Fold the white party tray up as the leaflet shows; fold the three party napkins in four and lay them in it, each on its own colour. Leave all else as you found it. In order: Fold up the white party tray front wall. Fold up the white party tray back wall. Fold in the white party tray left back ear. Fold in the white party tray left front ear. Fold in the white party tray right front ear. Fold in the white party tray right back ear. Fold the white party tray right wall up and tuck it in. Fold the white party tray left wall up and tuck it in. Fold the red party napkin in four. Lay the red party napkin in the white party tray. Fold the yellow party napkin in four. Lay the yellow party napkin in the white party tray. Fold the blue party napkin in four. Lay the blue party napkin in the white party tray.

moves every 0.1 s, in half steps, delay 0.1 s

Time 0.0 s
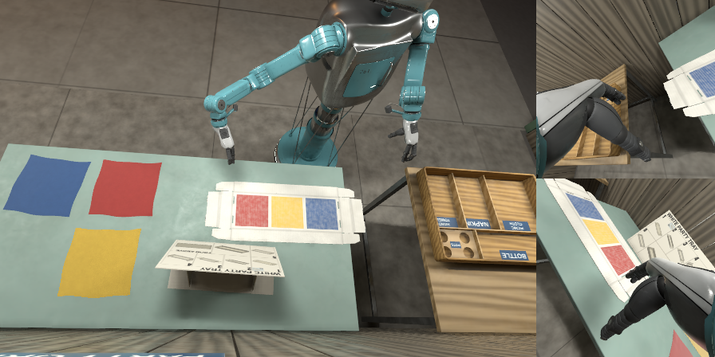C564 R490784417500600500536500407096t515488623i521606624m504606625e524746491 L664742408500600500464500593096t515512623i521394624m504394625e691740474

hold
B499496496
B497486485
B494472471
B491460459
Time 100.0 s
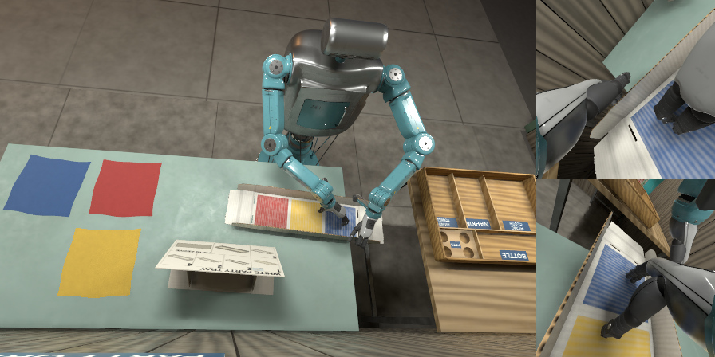C564 R612815355499600494591498458096t516490623i521606624m504607625e539764416 L639810335501600503513496599000t564405580i523419604m505416611e687742411

L490506514i500511497
hold
hold
hold
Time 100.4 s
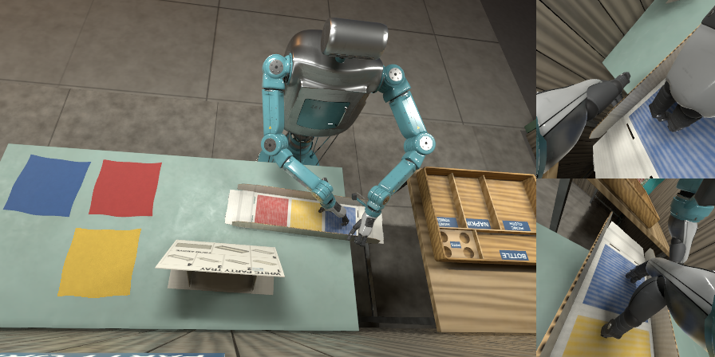C564 R612815355499600494591498458096t516490623i521606624m504607625e539764416 L638810337501600503513497599000t564405580i523419604m505416611e688742412

Li500510498
Rm497501501
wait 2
L494508508i501510498
hold
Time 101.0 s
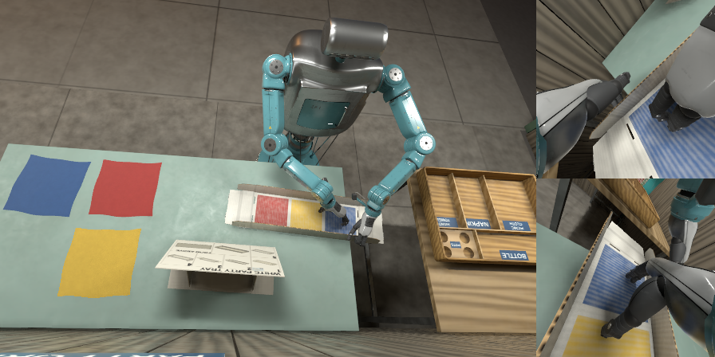C564 R612815355499600494591498458096t516490623i521606624m504607625e539764416 L638810337501600503513497599000t564405580i523420604m505416611e688742412

hold
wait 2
Li500509498
Rm498501502
hold
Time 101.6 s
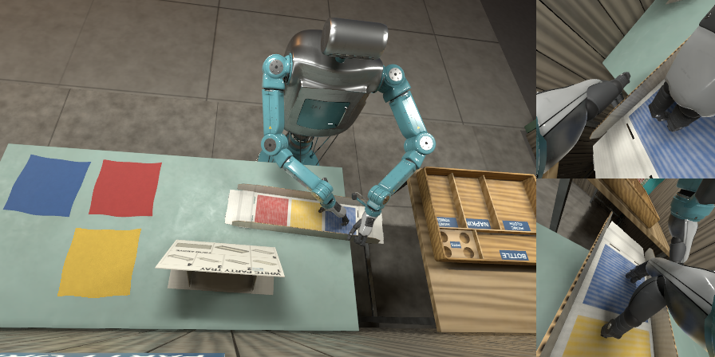C564 R612815355499600494591498458096t516490623i521606624m504607625e539764416 L638810337501600503513497599000t564405580i523420605m505416611e688742412

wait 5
Li500508499
hold
hold
Rm497500500
Li500508498
hold
Rm497500501 L496510506502504500500
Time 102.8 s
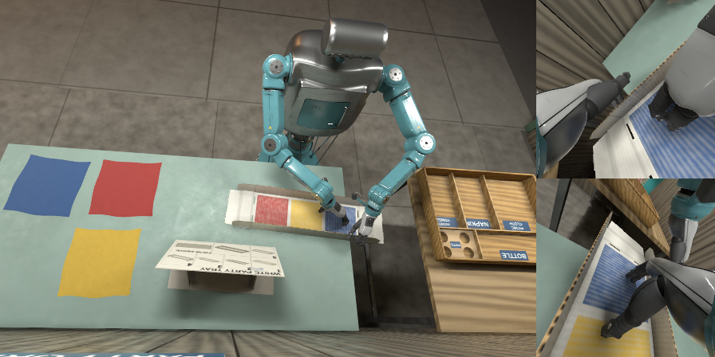C564 R612815355499600494591498458096t516490623i521606624m504607625e539764416 L638810337501600503514497599000t564405580i523420605m505416611e688742412

hold
hold
Rm497500502 Li500507498
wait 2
L498510508
L500512512
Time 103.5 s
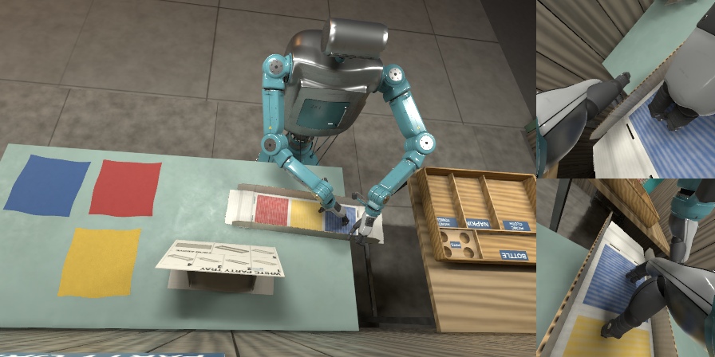C564 R612815355499600494591498458096t516490623i521606624m504607625e539764416 L638810337501600503514497599000t564405580i523420605m505416611e688742412

Rm498499502 L502514516e510498504
L504516516
L506518516
L506518516
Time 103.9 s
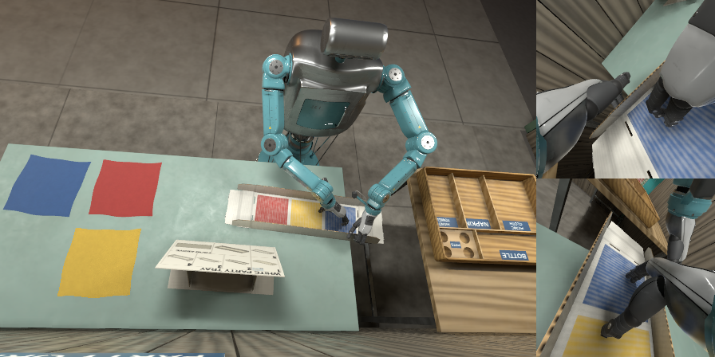C564 R612815355499600494591498458096t516490623i521606624m504607625e539764416 L638810339500600502515498599000t564405580i523419605m505416611e690742412

L508520518i500508498
L508522518504500496500
L510522518
L510524518502500496500
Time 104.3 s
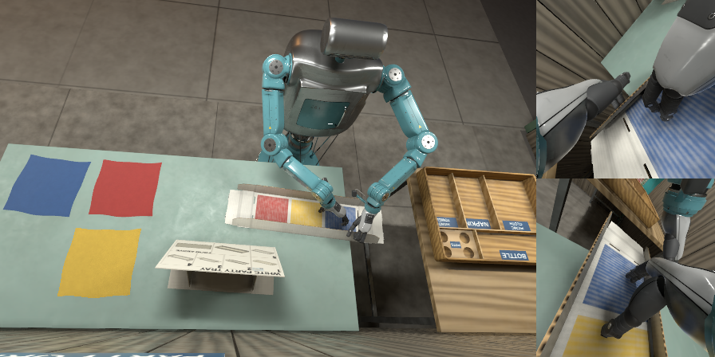C564 R612815355499600494591498458096t516490623i521606624m504607625e539764416 L638811341501600502515498599000t564405580i524419605m505415611e691742413

L510524518502500496500
L510524516i499508498
L510524514504500496500
Li499508499m500503500
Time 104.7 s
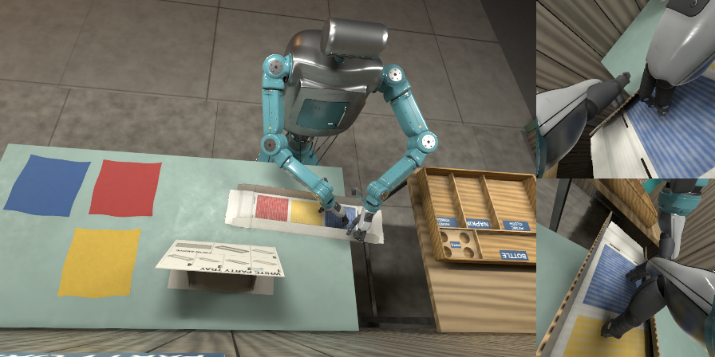C564 R612815355499600494591498458096t516490623i521606624m504607625e539764416 L639812342503600501515499599000t564405580i524420604m505414611e692743414

Rm497498501 Lm500504500
L508522512
Li499508500m500505500
hold
Lm500506500
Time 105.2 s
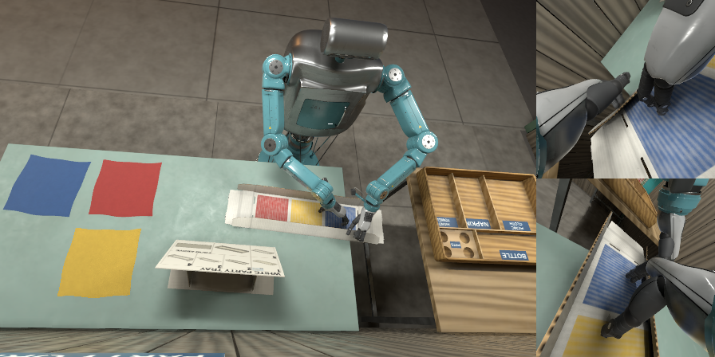C564 R612815355499600494591498458096t516490623i521606624m504607625e539764416 L639812343503600501515499599000t564405580i523420604m505413611e692743414

Rm497497502
Li499507500m500507500
hold
hold
Li500507500m500508499
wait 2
Li499506501m500508499
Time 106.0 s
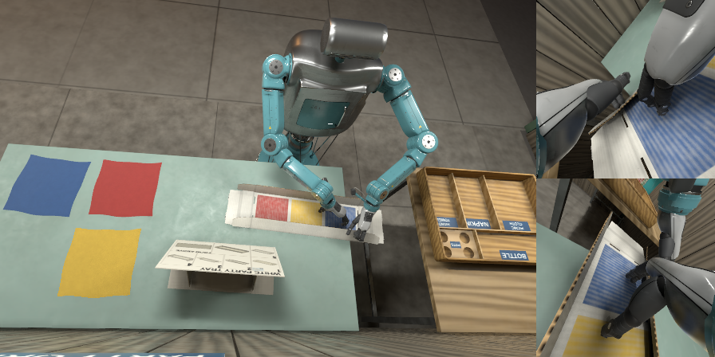C564 R612815355499600494591498458096t516490623i521606624m504607625e539764416 L639812343503600501515499599000t564405580i523420604m505414612e692743414

Lm500509498
hold
Rm498496502
hold
Lm500508499
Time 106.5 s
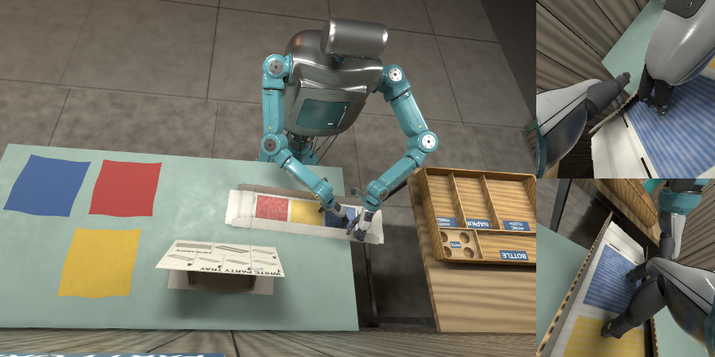C564 R612815355499600494591498458096t516490623i521606624m504607625e539764416 L639812343503600500515499599000t564405580i523420605m505416611e692743414

Li500505500
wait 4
Li500504500
Rm498496503
hold
Li499504499
hold
Rm498496502 Li499503499
Li500503500m500508500
hold
Rm498496501
hold
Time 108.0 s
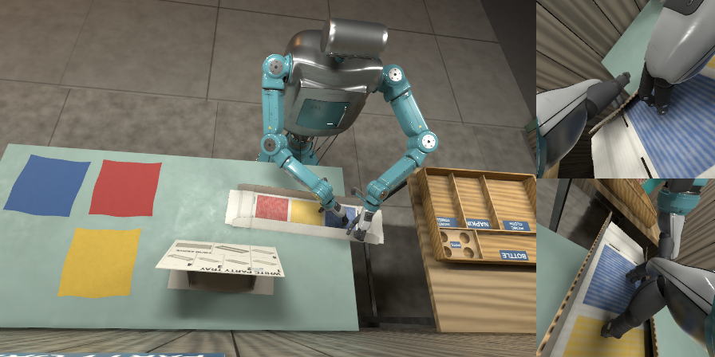C564 R612815355500600493591498458096t516490623i521606624m504607626e539764416 L639812343503600500515499599000t564405580i523420605m505415611e692743415

Li500502500
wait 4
Rm498495502
hold
hold
Li500501500
hold
hold
hold
Li501501500m499509500
hold
hold
Li500501501
hold
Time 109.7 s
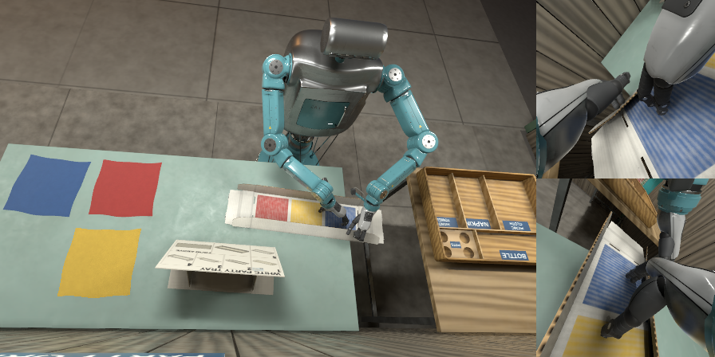C564 R612815355499600494591498458096t516490623i521606624m504607625e539764416 L639812343503600500516499599000t564405580i523420605m504415611e692743415

hold
Lm500510500
hold
Rm497494502
hold
Li499500500
hold
Rm498494502
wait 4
Li501500500
hold
L510528512506498496500m500511500
hold
L510530514508498496500
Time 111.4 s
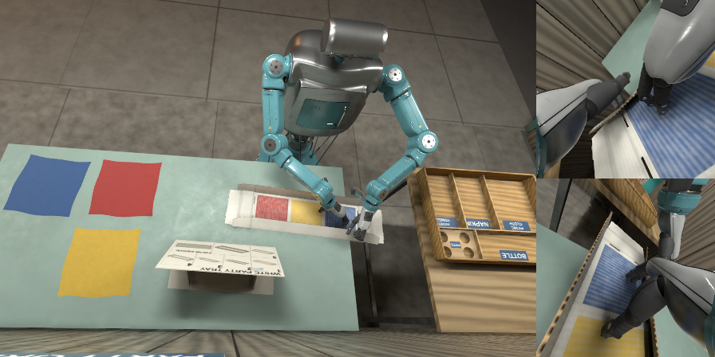C564 R612815355499600494591498458096t516490623i521606624m504607625e539764416 L639812343504600499516500599000t564405580i523420605m505415611e692743415

L510532516508498496500
L510534516508498494500
Rm499494502
L510534514508498496500
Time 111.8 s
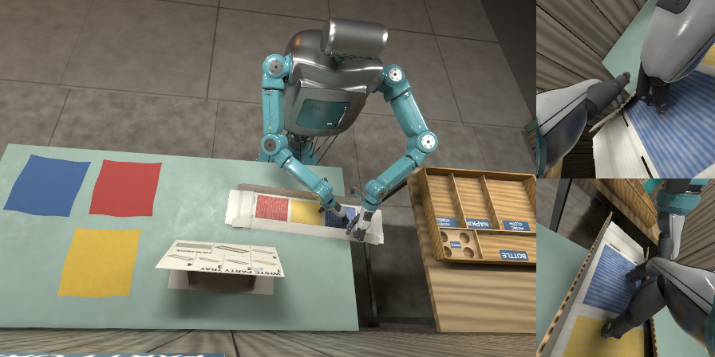C564 R612815355499600494591498458096t516490623i521606624m504607625e539764416 L639812343506600499516500599000t564405580i524419605m505415611e692743414

Li499500500
hold
Li499500501
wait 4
L510526512510498500500i501501500
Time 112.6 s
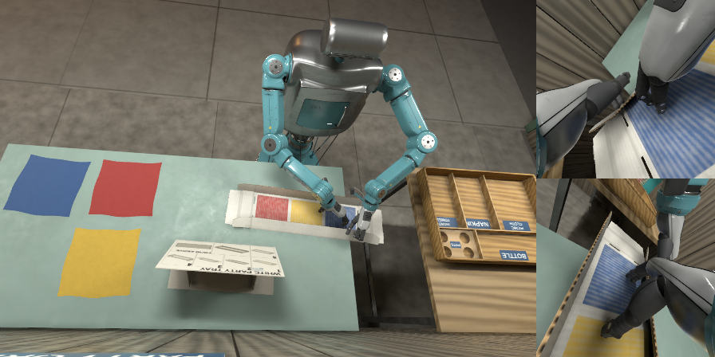C564 R612815355499600494591498458096t516490623i521606624m504607625e539764416 L639813343507600498516500599000t564405580i522419605m505415611e692743414

L510520510
L510512504508498502500
L510504498508498504500
L510498492508498504500m499512499
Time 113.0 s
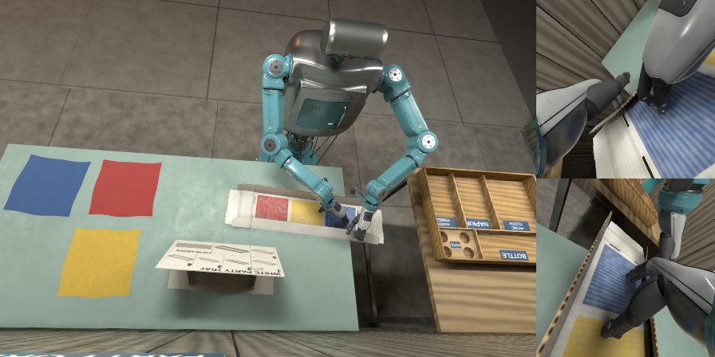C564 R612815355499600494591498458096t516490622i521606624m504607625e539764416 L639812343505600500516499599000t564405580i523420605m505416612e692743414

L508496486506498504500
L506494480504498504500m500507499
L506494478502498504500m500504499
L506494476502500504500m500502499
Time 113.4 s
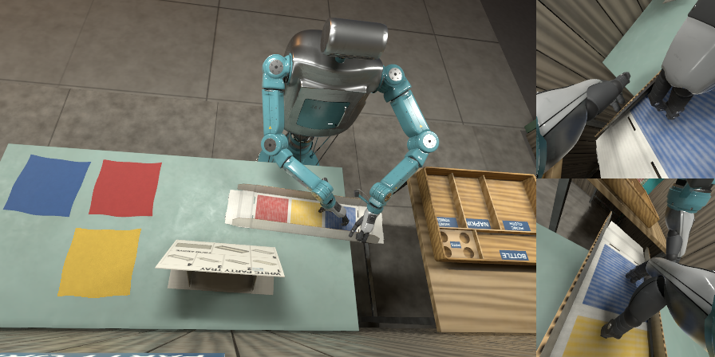C564 R612815355499600494591498458096t516489622i521606624m504606625e539764416 L640809339502600502515497599000t564405580i523420605m504423612e692741414

L506494472500500502500m500501499
L506494470498500502500m500499499
L506494472496500502500m500498499
L508490480m500496500e498488496
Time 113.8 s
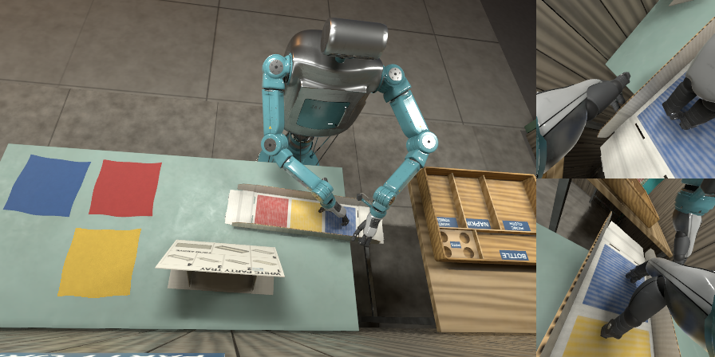C564 R612815355499600494591498458096t516489622i521606624m504606625e539764416 L641807334500600502515498599000t564405580i523420605m504422611e690740412

L508488488m500496500
L510482492m500496501
L510480494m500497500
L510480494
